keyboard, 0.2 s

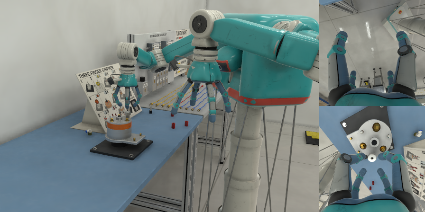R -119 356 1319, 0 100 0, -4 0 100, 44, tips 0 -29 123, 28 0 123, 0 29 123, -29 0 123. L 117 232 826, 0 100 0, -22 0 97, 126, tips 0 73 123, 73 0 123, 0 -73 123, -73 0 123. Base. Camera 536, 1 26 96, 100 -3 0

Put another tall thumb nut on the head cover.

R> a1 L> a1 B -5 1 -0.5
